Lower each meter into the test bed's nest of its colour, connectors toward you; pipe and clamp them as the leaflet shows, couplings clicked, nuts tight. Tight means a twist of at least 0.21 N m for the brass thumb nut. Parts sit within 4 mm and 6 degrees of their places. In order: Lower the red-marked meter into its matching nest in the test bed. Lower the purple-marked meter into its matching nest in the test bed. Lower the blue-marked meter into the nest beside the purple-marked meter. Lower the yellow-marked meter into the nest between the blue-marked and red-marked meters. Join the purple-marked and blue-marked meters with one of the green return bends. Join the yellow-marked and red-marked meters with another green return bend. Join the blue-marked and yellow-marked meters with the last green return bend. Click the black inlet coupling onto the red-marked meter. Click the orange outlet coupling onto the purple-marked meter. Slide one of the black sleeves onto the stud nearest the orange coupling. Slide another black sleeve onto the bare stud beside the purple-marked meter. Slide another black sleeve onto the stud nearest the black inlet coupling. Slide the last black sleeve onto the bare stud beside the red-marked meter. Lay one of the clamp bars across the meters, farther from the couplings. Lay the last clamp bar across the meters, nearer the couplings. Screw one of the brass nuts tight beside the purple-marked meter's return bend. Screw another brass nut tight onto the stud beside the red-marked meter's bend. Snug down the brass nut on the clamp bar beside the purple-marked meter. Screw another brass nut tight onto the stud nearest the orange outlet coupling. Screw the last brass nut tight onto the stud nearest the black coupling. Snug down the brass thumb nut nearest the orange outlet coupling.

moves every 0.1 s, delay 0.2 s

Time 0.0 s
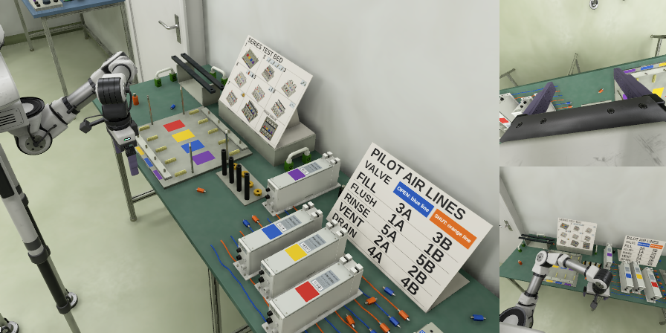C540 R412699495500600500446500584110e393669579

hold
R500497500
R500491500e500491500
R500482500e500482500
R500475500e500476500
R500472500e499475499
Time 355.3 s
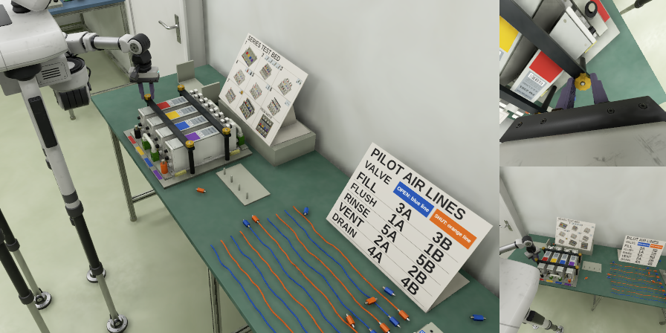C540 R396734643500600500400500508028e310689668

R501500500500562499500e499496499
R501500500501562499500
R501499500501561499500
R501499500500557500500
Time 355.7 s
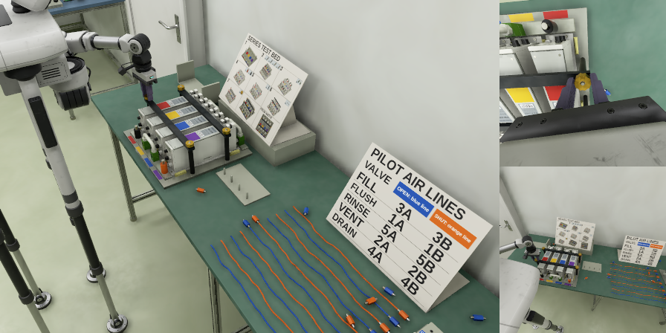C540 R396734643500600500442500581028e310688668

R501499500500537500500
R501499500500515500500
hold
hold
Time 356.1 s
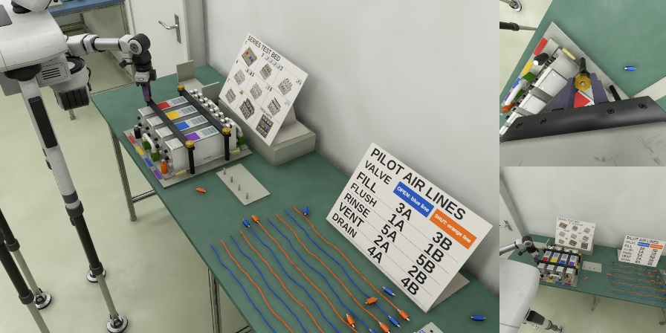C540 R396734643500600500503500600028e311692668

R501499500500500500510
R501499500500500499509
hold
hold
R501499500500499500500
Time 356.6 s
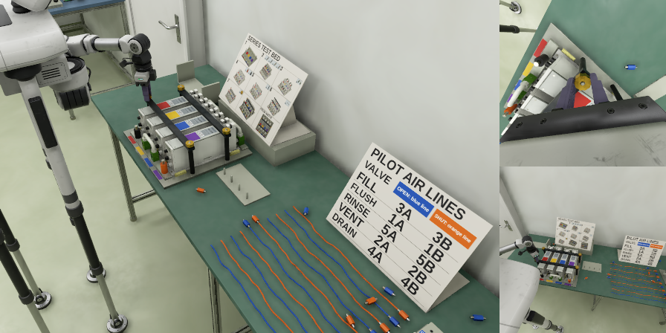C540 R396734643500600500504500600028e310693668

hold
hold
hold
R500500500500496500500
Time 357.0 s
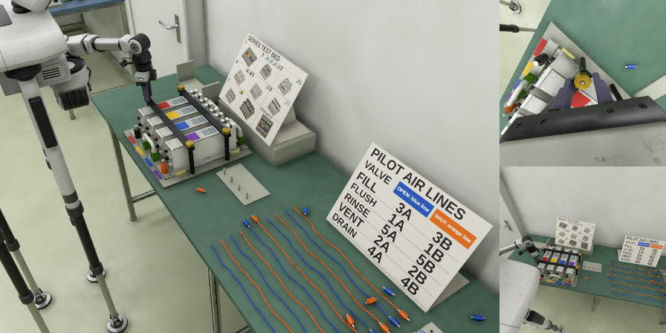C540 R396734643500600500504500600037e311692668

R500500500500476500500
R500500500500454500500
R499500500500441500500
R499500499500439500500
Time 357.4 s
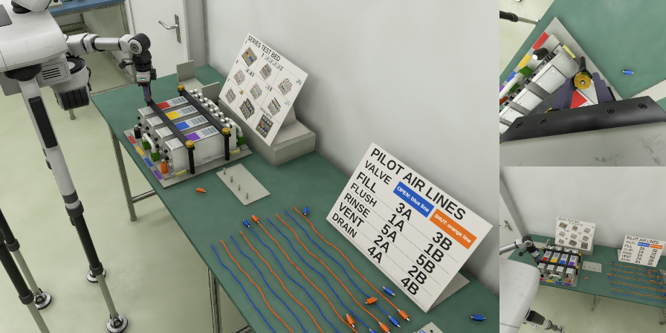C540 R396734643500600500472500596037e310690668

R500500500500439500500
R500500500499439500500
R500500500499438499500
R500500500500438500500
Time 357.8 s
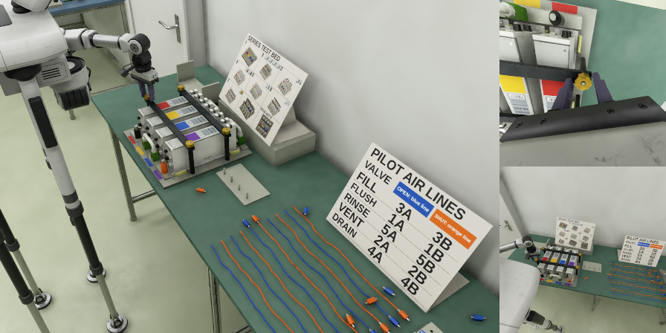C540 R396734643500600500409500541037e309683667

R500500500500439500500
R500500500500439500500e498477494
R500500500500439499500
R500500500499439500500
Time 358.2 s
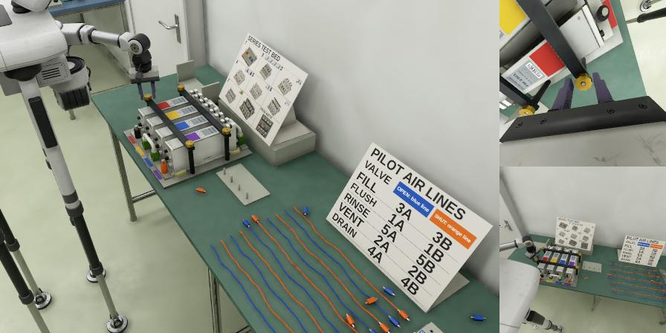C540 R396734643500600500406500466037e309677665

R500500500499439500500
R500500501500439500500e499488496
R500500500500439500500e499495498
R500500500500439500500e499497499
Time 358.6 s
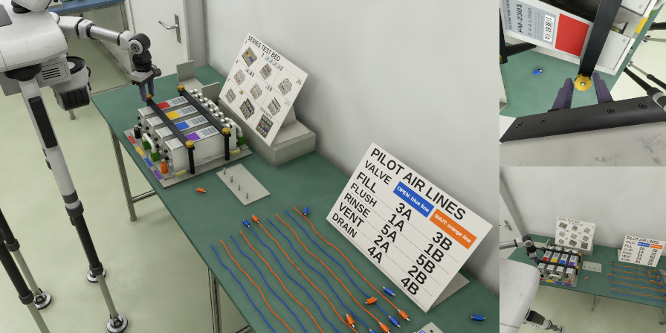C540 R396734643500600500465500406037e308668663

R500500500500439500500e499500500
R500500500500439500500e499497499
R500500500500439500500e499503501
R500500500500439500500e499497499
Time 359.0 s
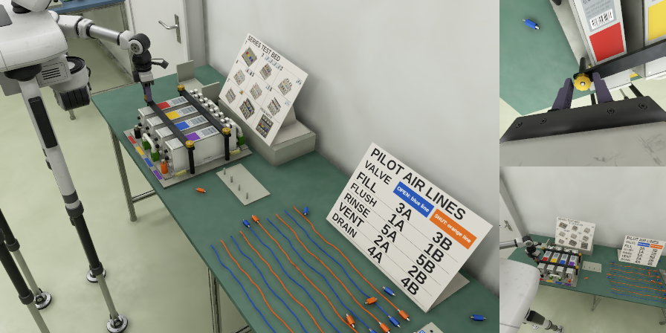C540 R396734643500600500549500413037e308666662

R500500500500439500500e499502501
R500499500500438500500e499499500
R500500500500438500500e500500500
R500500500500439500500e500500500
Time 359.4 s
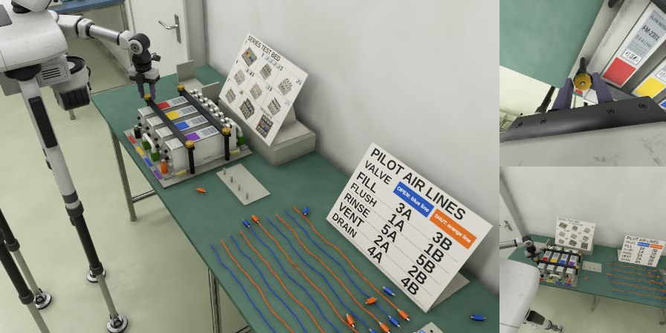C540 R396734643500600500598500481037e308666662

R500500500500439500500
R500500500500443500500
R500500500500463500500
R500500499500485500500
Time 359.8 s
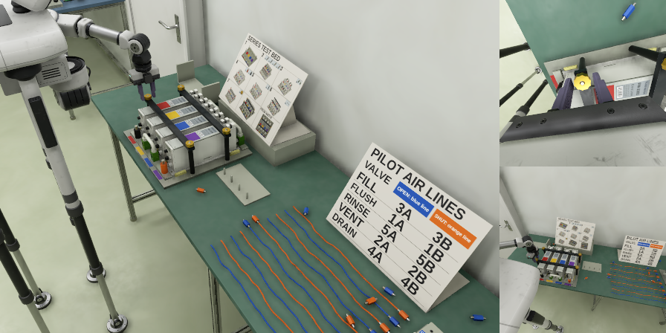C540 R396734643500600500578500563037e308665661

R500500500
hold
R500500500500501500463
hold
hold
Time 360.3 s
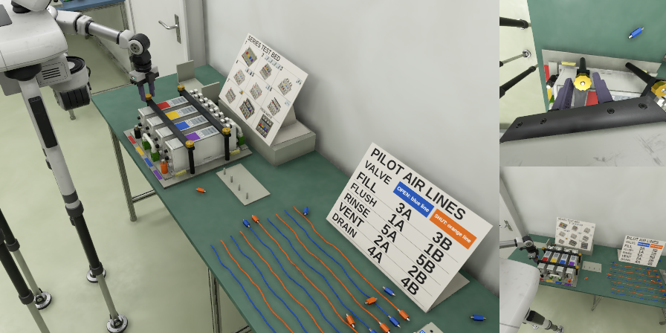C540 R396734643500600500561500579037e308660660

hold
hold
hold
R500500500500504500500
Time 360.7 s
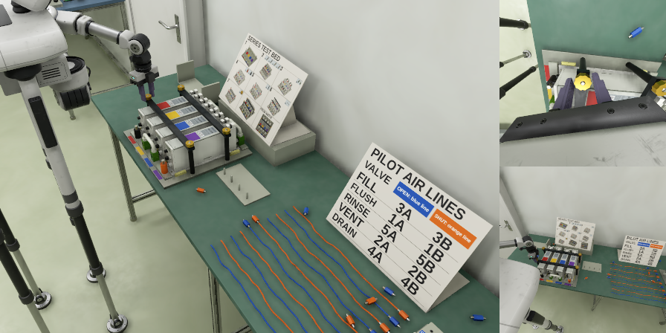C540 R396734643500600500562500579029e308660660

R500500500500524500500e498514505
R500500500500546500500
R500500500500558500500
R500500500500561500500
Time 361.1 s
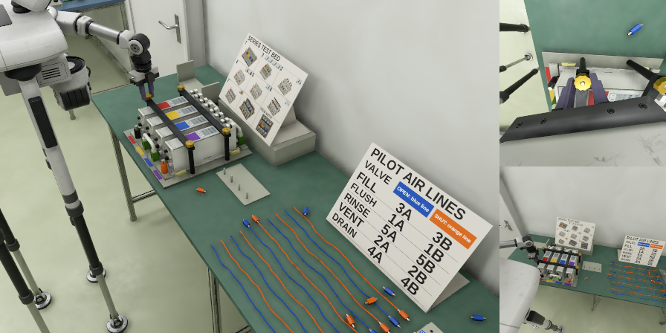C540 R396734643500600500571500570028e308662660

R501500500500561500500
R501500500500561500500e501524508
R501499500500561500500
R501499500500561500500
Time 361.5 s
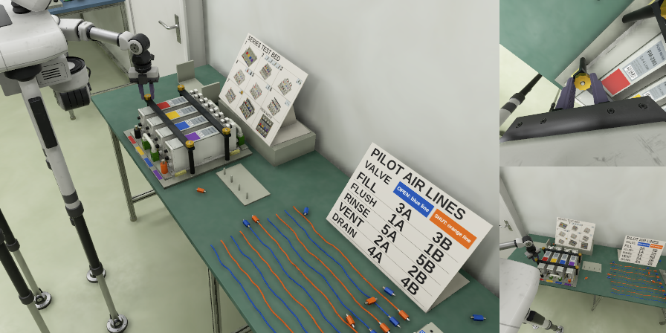C540 R396734643500600500600500493028e308672664

R501499500500561500500
R501499500500562500500
R501499500500562499500
R501499500500561499500e502522504
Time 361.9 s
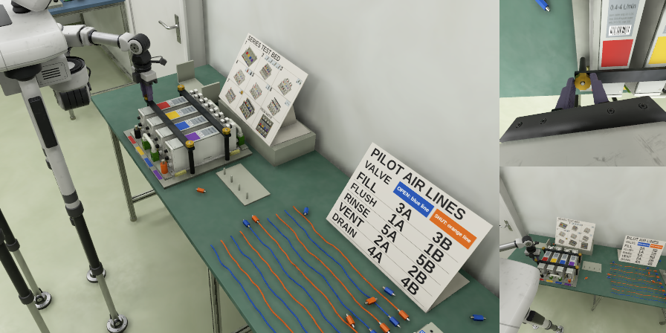C540 R396734643500600500560500420028e309680666

R501499500500561499500
R501499500500561500500e503513503
R501499500500561500500e500497500
R501499499500561500500
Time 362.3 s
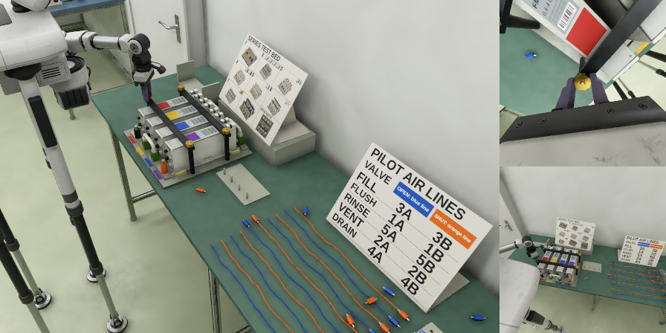C540 R396735643500600500477500403028e310688668

R501499499500562500500e501503501
R501499499500562499500e498496499
R501499499500561499500
R501499499500561500500e502503501
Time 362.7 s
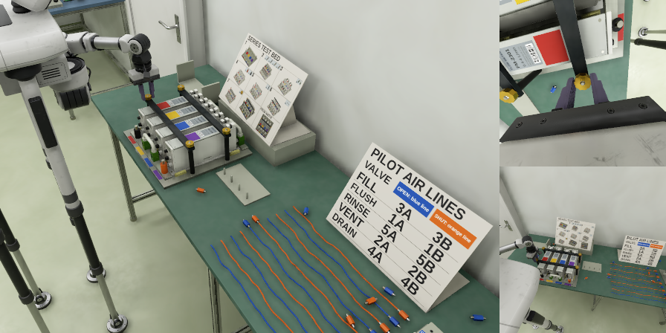C540 R396735643500600500411500455028e310690668

R501499499500561500500e500496500
R501499499500562500500e499495500
R501499499500562500500
R501499499500561500500e501496500
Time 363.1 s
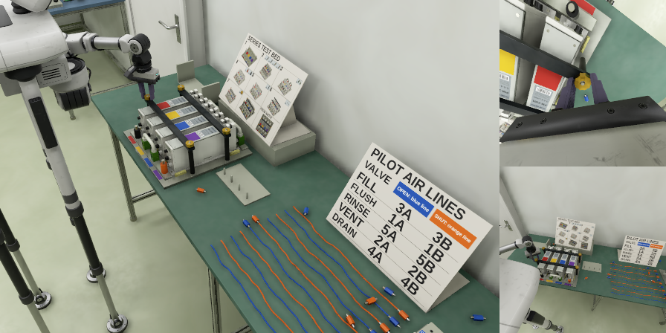C540 R396735643500600500408500539028e310689668

R500499499500561500500e499493499
R500499499500557499500
R500499500500537499500
R501499500500515500500
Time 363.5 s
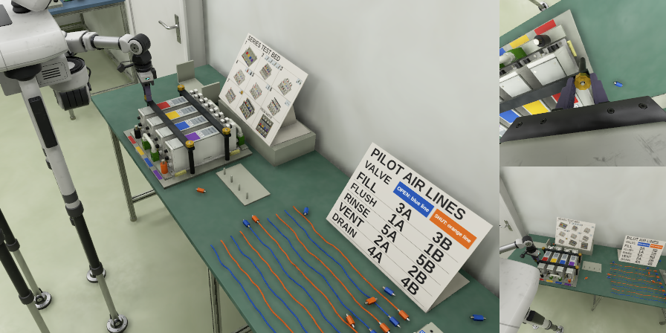C540 R396735643500600500471500596028e310688668

R501499500500503500500
hold
hold
R500499500500500500510
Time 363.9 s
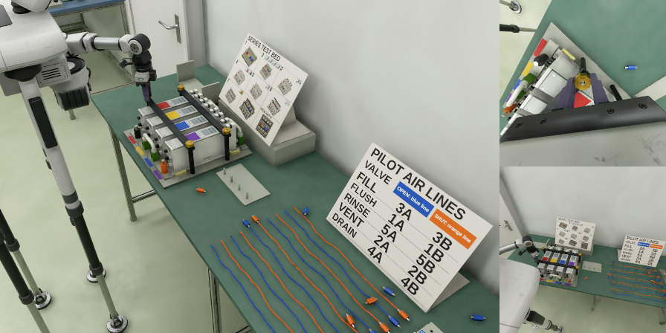C540 R396735643500600500504500600028e310690668

R500499500500500500509
hold
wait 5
R500499500500495500500
R500500500500475500500
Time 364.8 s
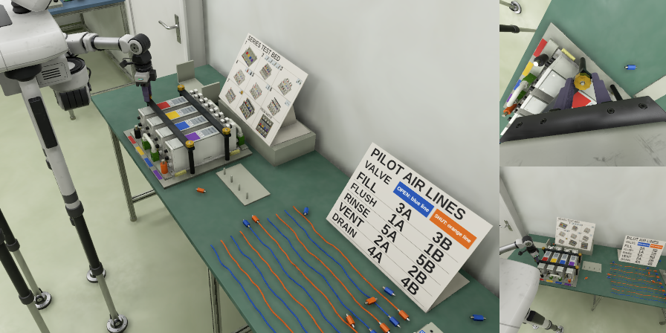C540 R396734643500600500504500600037e310690668

R500500500500453500500
R500500500500441500500
R500500500500439500500
R500500500500438500500
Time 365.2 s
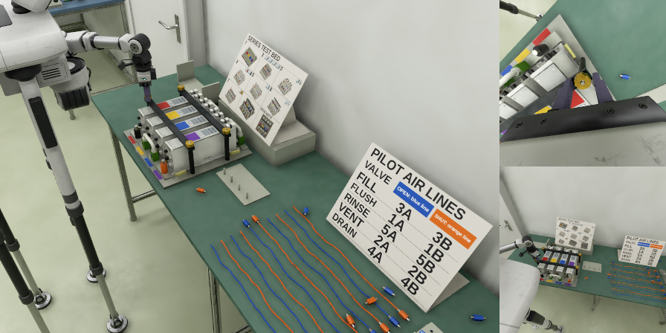C540 R396734643500600500471500596037e310687668

R500500500500438500500
R500500500500438499500
R500500500500438499500
R500500500499438500500
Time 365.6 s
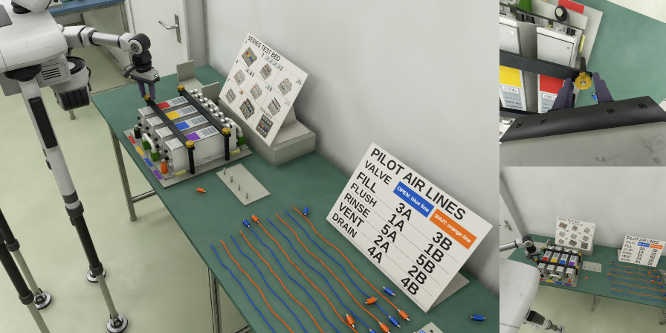C540 R396734643500600500408500539037e309679666

R500500500499438500500
R500500500500438500500
R499499500500438500500
R500499500500438499500e499491496
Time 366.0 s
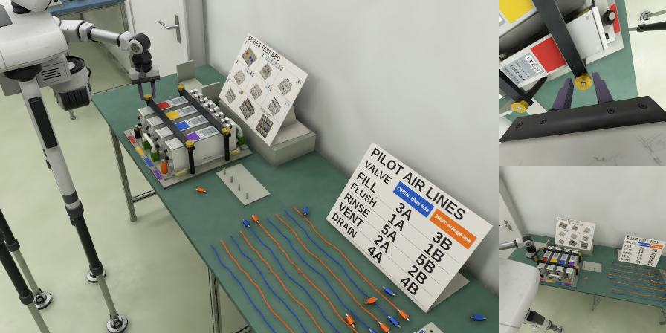C540 R396734643500600500411500454037e308671664

R500500500500439499500
R500500500499439500500e500502501
R500500500499438500500e500500500
R500500500500438500500e500506502
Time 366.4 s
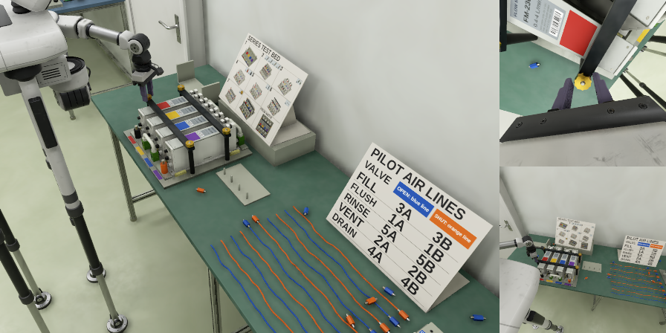C540 R396734643501600500479500402037e308665662

R500500500500438500500e500501500
R500500500500438500500e500500500
R500500500500442500500e500501501
R500500500500463500500
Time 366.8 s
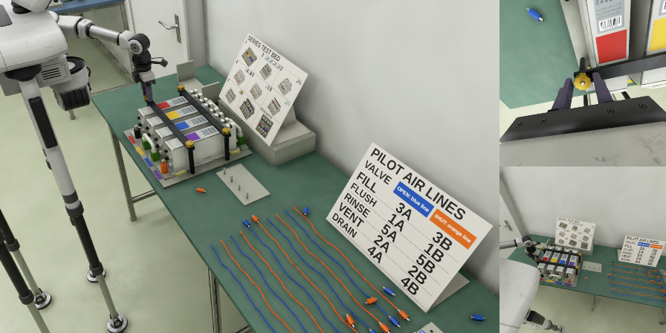C540 R396734643500600500562500421037e308666662

R500500500500485500500
R500500500
hold
R500500500500500500463
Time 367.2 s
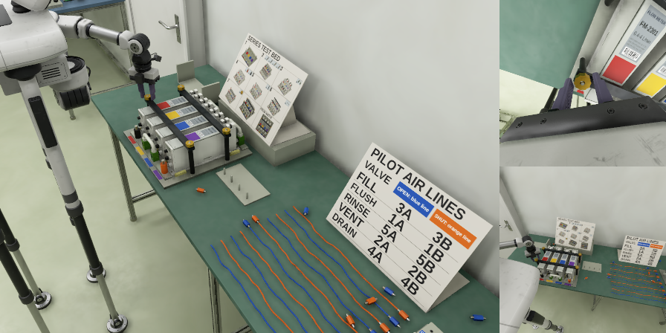C540 R396734643500600500594500466037e308666662

hold
hold
hold
hold
hold
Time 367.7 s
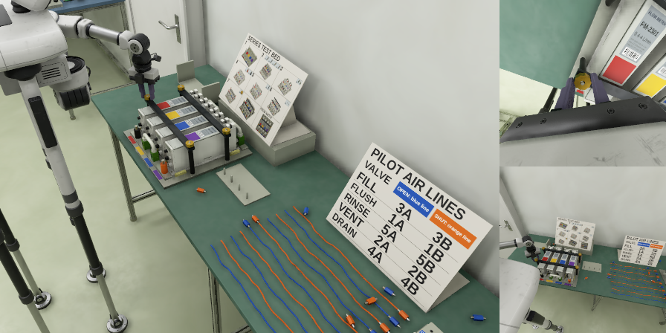C540 R396734643500600500594500466029e308666662

R501500500500504500500
R501500500500522500500
R501500500500542500500
R501500500500553500500
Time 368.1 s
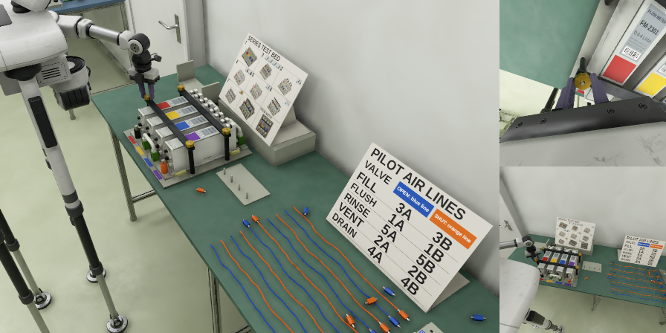C540 R396734643500600500592500462029e308666662

R501500500500555500500e500523507
R501500500500556500500
R501500500500556500500
R501500500500556500500
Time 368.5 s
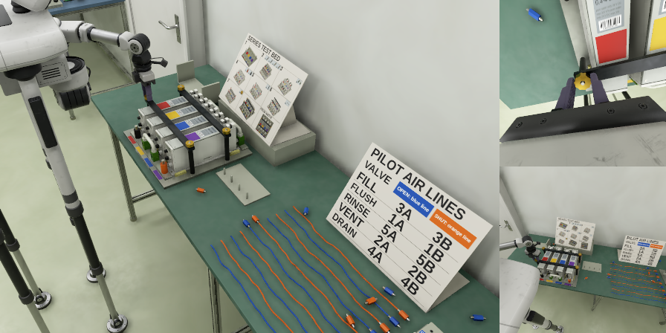C540 R396734643500600500544500410029e308673664

R501500500500556499500
R501500500500556499500
R501500500500555500500
R501500500500555500500
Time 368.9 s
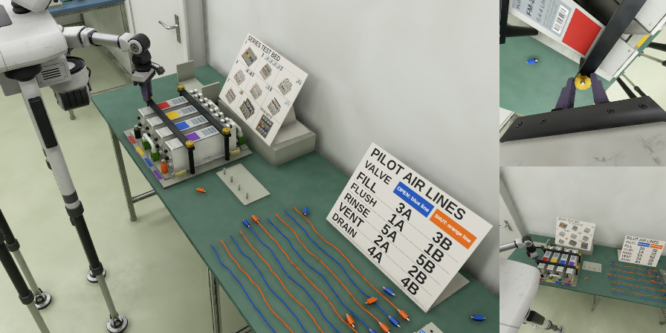C540 R396734643500600500467500405029e309681666

R501500500500556500500
R501500500500556499500
R501500500500556499500e499502500
R501500500500556500500
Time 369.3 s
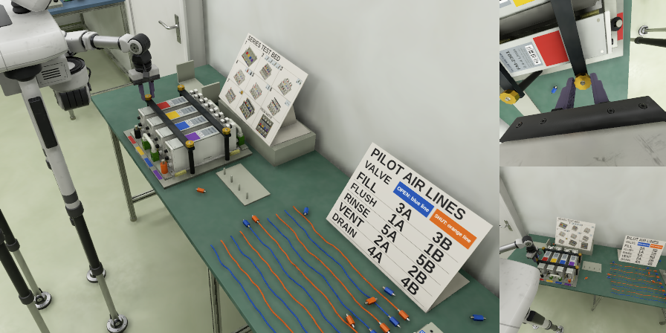C540 R396734643500600500410500456029e310687668

R501500500501553500500
R501499500500542500500
R501499500500529499500e499503500
R501499500500523499500e497486497
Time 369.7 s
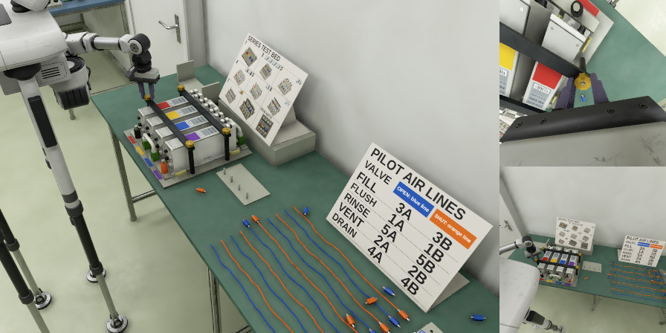C540 R396734643500600500404500529028e310690668

R501499500500520499500e496484497
R501499500500515500500
R501499500500511500500
R501499500500508500500
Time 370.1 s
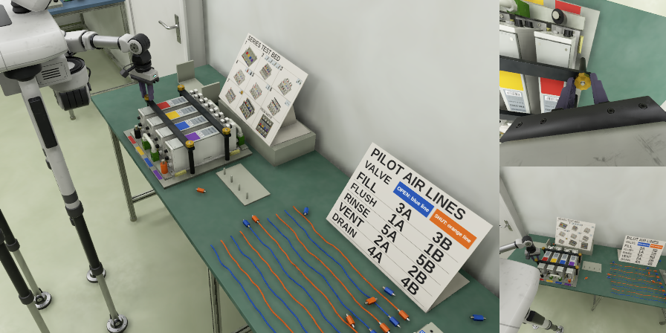C540 R396734643500600500417500556028e309687667

R501499500500508499500
R501499500500508499500
R501499500500507499500
R501499500500507500500
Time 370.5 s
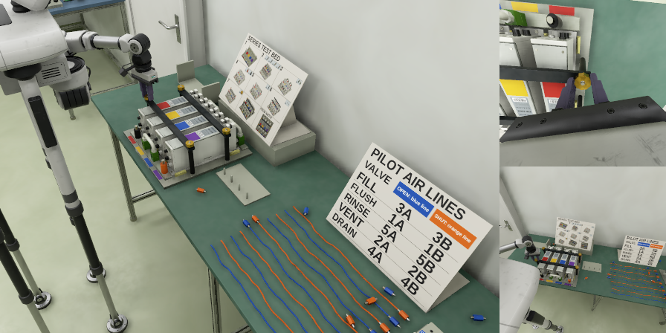C540 R396734643500600500424500565028e310687668

R501499500500508500500
R501499500500508500500
R501499500500507499500
R501499500500507499500
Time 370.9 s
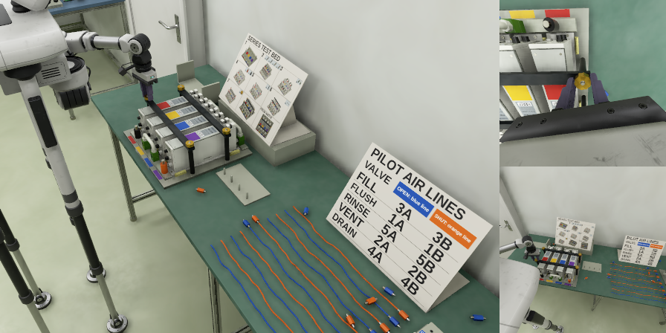C540 R396734643500600500431500572028e310688668

R501499500500508499500
R501499500500508500500
R501499500500508500500
R501499500500508500500
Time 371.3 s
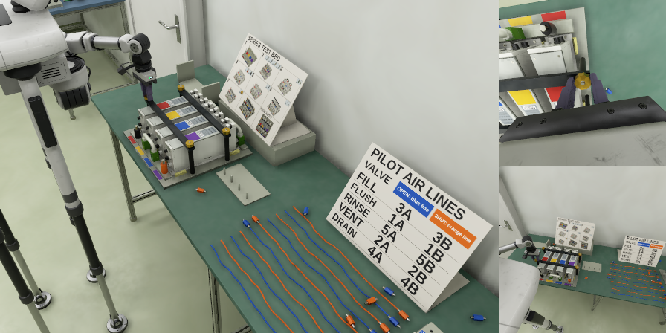C540 R396734643500600500438500578028e310689668

R501499500500508499500
R500500500500499500500
hold
hold
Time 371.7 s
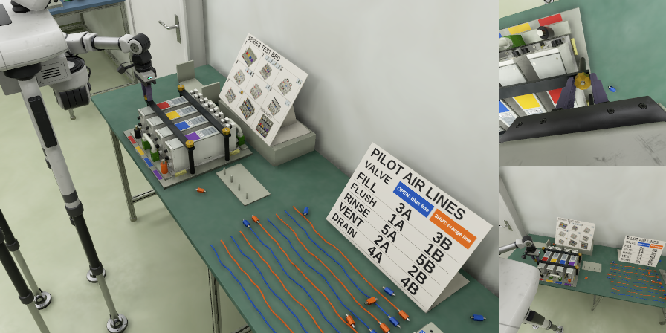C540 R396734643500600500445500584028e310690668

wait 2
R500500500500503500500
R500500500500506500500
R500500500500506500500
hold
